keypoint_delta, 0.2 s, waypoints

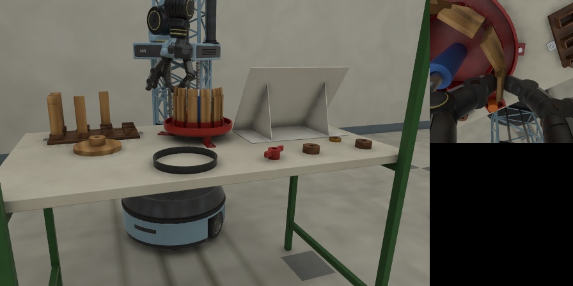R -143 139 1227, -7 100 2, -98 -7 18, 3, tips 0 -16 175, 30 94 176, 0 10 177, -30 94 176. Base. Camera 1063, 0 28 96, 100 -2 0

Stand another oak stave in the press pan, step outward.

R499502501496499500505500498t500509496i500500500m500485493r500500500 B500500500
